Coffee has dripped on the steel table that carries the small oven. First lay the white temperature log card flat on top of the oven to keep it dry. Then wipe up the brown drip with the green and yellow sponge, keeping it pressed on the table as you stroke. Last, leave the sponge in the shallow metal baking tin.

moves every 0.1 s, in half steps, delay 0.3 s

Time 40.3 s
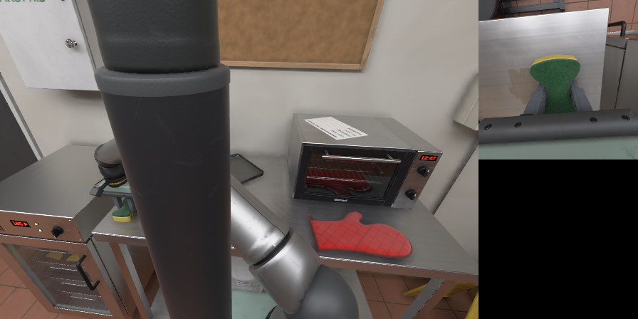C530 R401641399500600500401500512036e467548349

R564504493
R564506491
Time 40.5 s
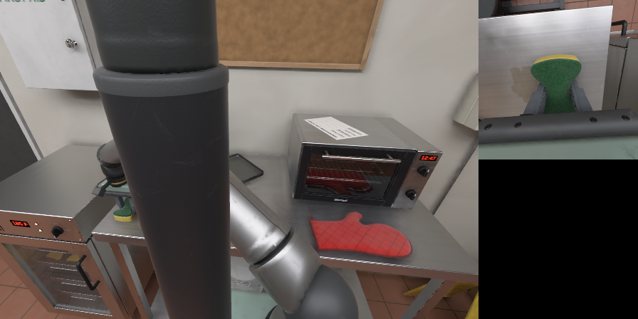C530 R403641399500600500401500512036e468547349

R564506491
R562504493
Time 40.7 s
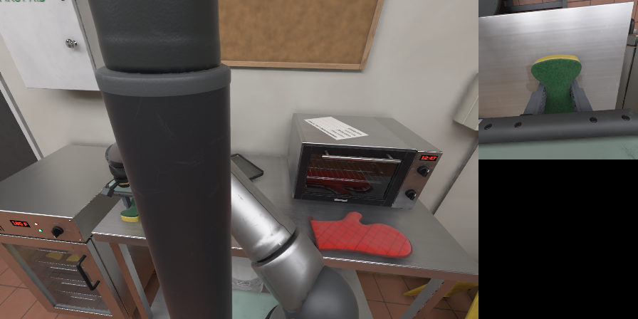C530 R410641399499600500401499512036e472542349

R562504493
R558506493
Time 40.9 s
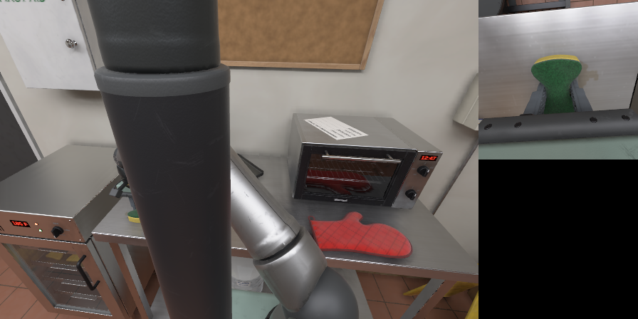C530 R417641398499600500401499512036e476537348

R548506493
R530504496
